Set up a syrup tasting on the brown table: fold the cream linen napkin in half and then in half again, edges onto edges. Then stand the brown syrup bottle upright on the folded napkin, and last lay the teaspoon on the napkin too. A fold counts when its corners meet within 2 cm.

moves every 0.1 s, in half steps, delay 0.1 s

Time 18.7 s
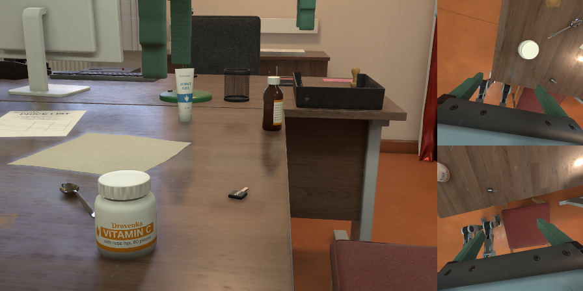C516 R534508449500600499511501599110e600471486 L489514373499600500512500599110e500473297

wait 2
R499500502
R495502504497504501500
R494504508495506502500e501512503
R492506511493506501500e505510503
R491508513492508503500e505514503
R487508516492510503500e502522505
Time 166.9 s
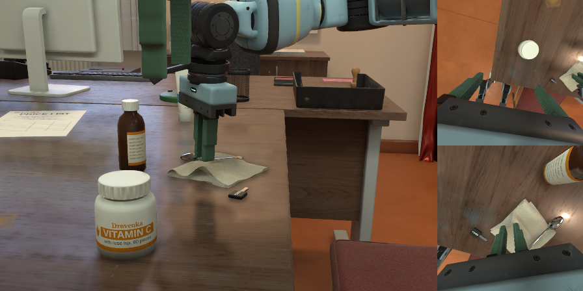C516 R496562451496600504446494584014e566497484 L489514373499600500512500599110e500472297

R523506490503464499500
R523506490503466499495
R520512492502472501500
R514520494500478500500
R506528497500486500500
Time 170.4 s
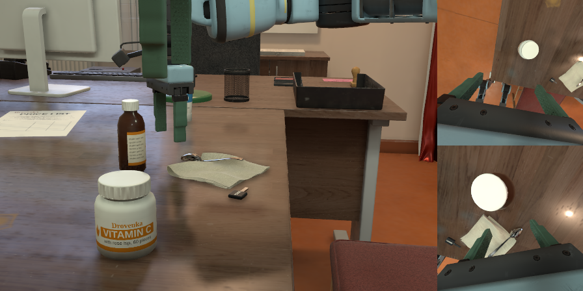C516 R479558473500600500453500588081e556496480 L489514373499600500512500599110e500472297

R500500500
hold
hold
R473502486500500500497
R449504473500500500495
R437504465
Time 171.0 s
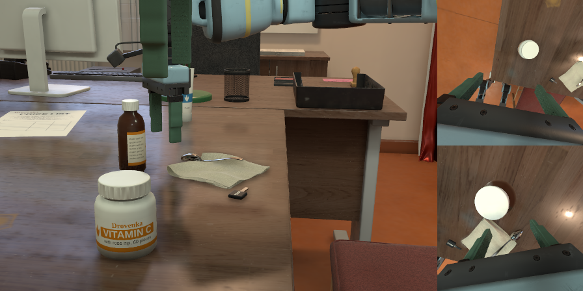C516 R475558471500600500453500588076e554496479 L489514373499600500512500599110e500472297

R441502467502500501492
R453500473
R468500483
R484500492
hold
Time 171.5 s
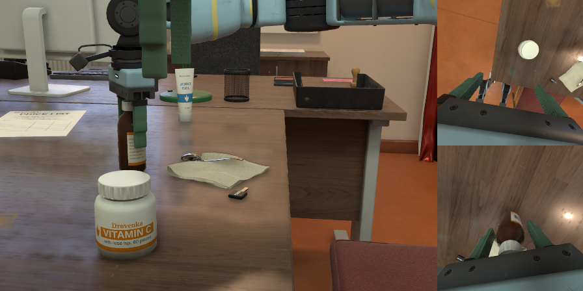C516 R463559464500600501453499588068e540497470 L489514373499600500512500599110e500472297

R500500500
R500500500500500500460
R500500500500500500460
R500500500500500500460
R500500500500500500460
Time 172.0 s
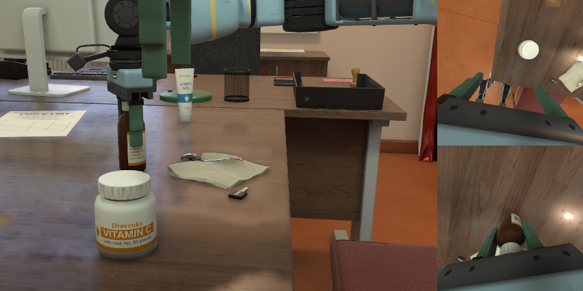C516 R462559464500600501453499588046e539498469 L489514373499600500512500599110e500472297

R500498500500500500490
R500488500500500500490
R502474501500500500490
R508456497
R513450496
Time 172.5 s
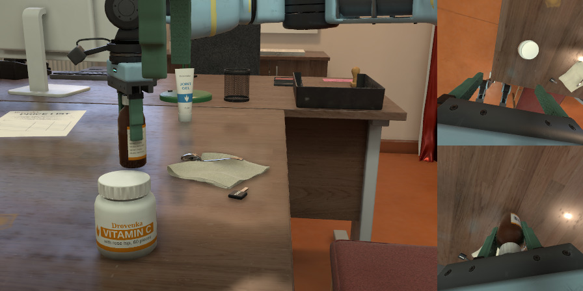C516 R463555464500600501453499588046e540497469 L489514373499600500512500599110e500472297

R509466496
Re504488502
R500498500
hold
R504500497500502500500
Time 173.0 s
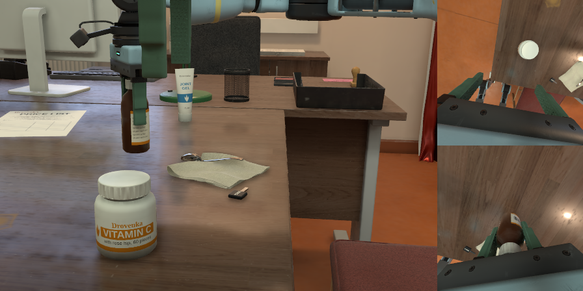C516 R464549464500600501453499588046e541493471 L489514373499600500512500599110e500472297

R522500493500516500500
R539498491500530500500
R547496488500536500500
R548496486498538499500
R548498486498538499500
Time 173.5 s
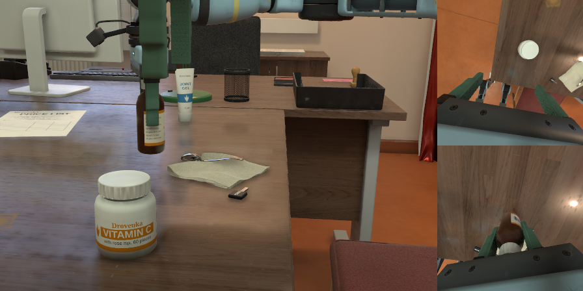C516 R473549461500600501473499596046e548493475 L489514373499600500512500599110e500472297

R548498486500536500500
R548498486500536500500
R548496486500536500500
R549498487500538500500
R548498486498538499500e541494517
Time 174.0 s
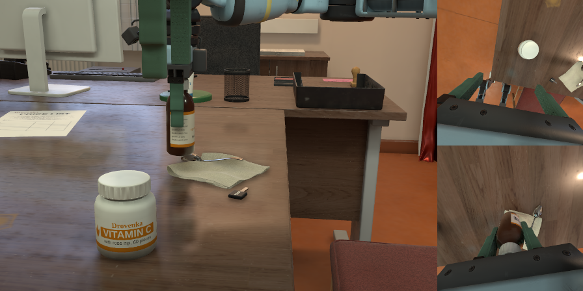C516 R486548457499600501508499600046e558494481 L489514373499600500512500599110e500472297

R548498486498538499500e537492515
R548498486500536500500
R545500487500536500500
R540500487500536500500
R535514489498528499500
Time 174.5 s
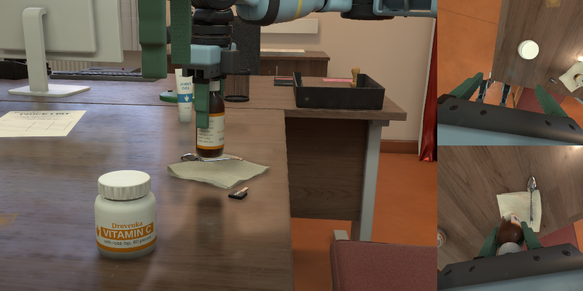C516 R498548454499600500542500591046e569493485 L489514373499600500512500599110e500472297

R526526493498518499500
R514532498500510500500
R504532500
R500526500
R498518499
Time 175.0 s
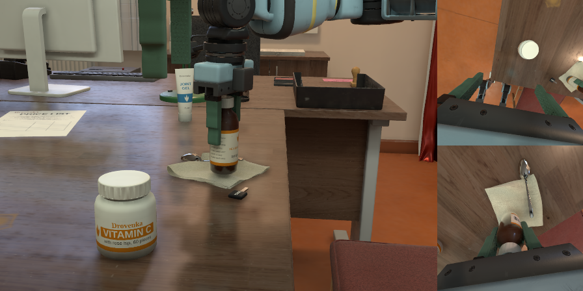C516 R503556453499600500553500585046e573495487 L489514373499600500512500599110e500472297

R500508500
R500502500
hold
hold
R500500500
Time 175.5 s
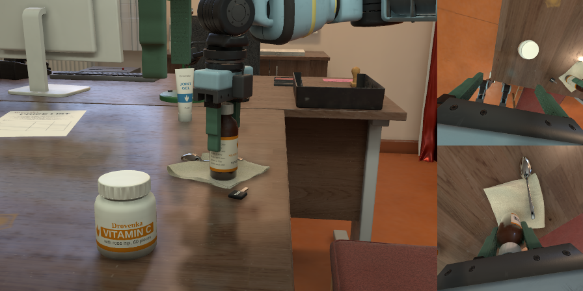C516 R503558453499600500553500585046e573496487 L489514373499600500512500599110e500472297

R500502500
hold
hold
hold
R500500500500500500533
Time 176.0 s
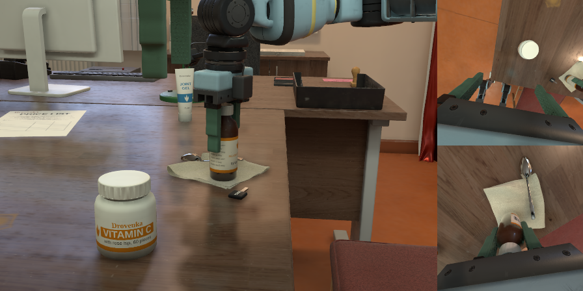C516 R503558453499600500553500585046e573496487 L489514373499600500512500599110e500472297

hold
hold
hold
hold
hold
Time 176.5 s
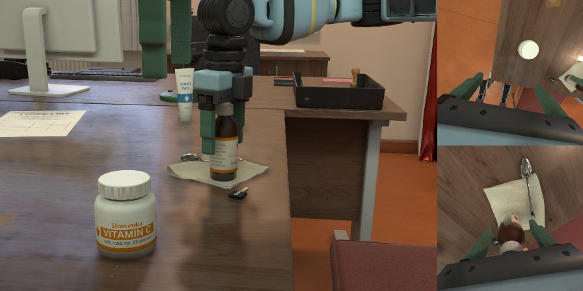C516 R503558453499600500553500585079e573496487 L489514373499600500512500599110e500472297

R490496506
R473490517
R459486531500500500497
R455488540
R458494550500498500490
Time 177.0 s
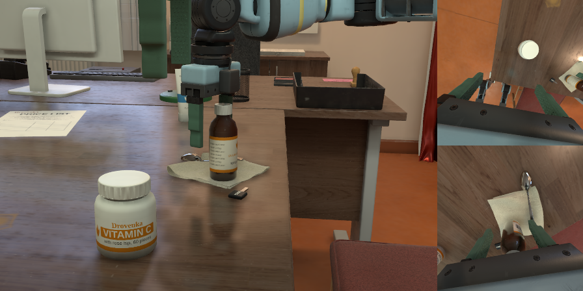C516 R497556458499600500553500585076e570495486 L489514373499600500512500599110e500472297

R462500564e480494494
R467506573500498500489
R471510573
R481520562500498500489
R494534546
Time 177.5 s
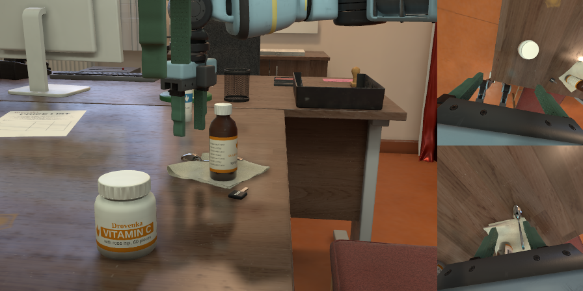C516 R487557475500600500551500586048e565495484 L489514373499600500512500599110e500472297

R502530526
R503516511
hold
hold
R503520499500500500495
